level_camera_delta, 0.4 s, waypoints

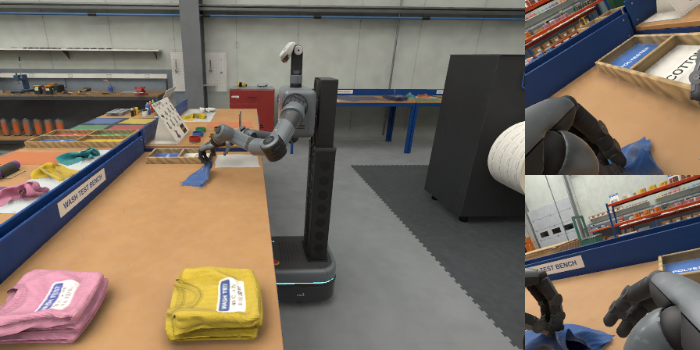R -241 521 1781, -16 55 -82, -98 -17 7, 42, tips 17 17 124, 26 76 125, 6 76 125, -15 76 121. L -288 532 1658, -3 97 22, 96 9 -27, 0, tips 17 -45 120, 24 -56 124, 6 -56 124, -13 -51 121. Base. Camera 606, 0 35 94, 100 -1 0

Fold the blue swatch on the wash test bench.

R500500500500500500499t500500500i500501500m500500500r500500500 L493485499503501498500t504478489i498518492m500508497r500500500 B500500500
